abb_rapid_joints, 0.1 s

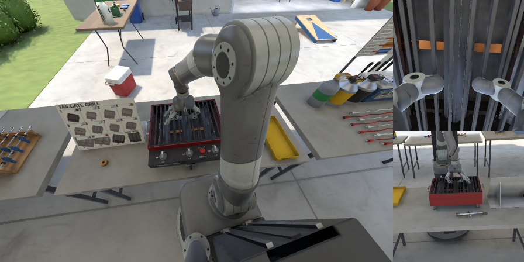R joints 4 14 14 114 -21 61 -86, 518 69 178, 0 0 -100, 13 99 0, 37, tips 0 -31 158, 30 119 162, 0 29 160, -30 121 161. Torso joints 655. Base. Head -15 55. Camera 10 138 774, 55 -15 -82, -26 -97 0
MoveAbsJ [3.8,14.2,14.0,114.4,-20.8,60.8,-86.4], vmax, fine, tool0;
g_MoveTo 36.9;
Set_thumb [0.0,-31.3,157.5];
Set_index [30.3,118.9,162.0];
Set_middle [0.0,28.9,160.1];
Set_ring [-30.3,120.7,160.5];
Set_torso [655.2];
Set_base [0.0,0.0,0.0];
Set_head [-15.0,55.0];

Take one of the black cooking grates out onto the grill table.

MoveAbsJ [3.7,14.7,14.0,115.0,-20.6,59.4,-85.8], vmax, fine, tool0;
g_MoveTo 25.4;
Set_thumb [0.0,-27.5,157.0];
Set_index [30.3,123.2,158.2];
Set_middle [0.0,22.8,158.1];
Set_ring [-30.3,123.4,157.9];
Set_head [-15.2,55.0];
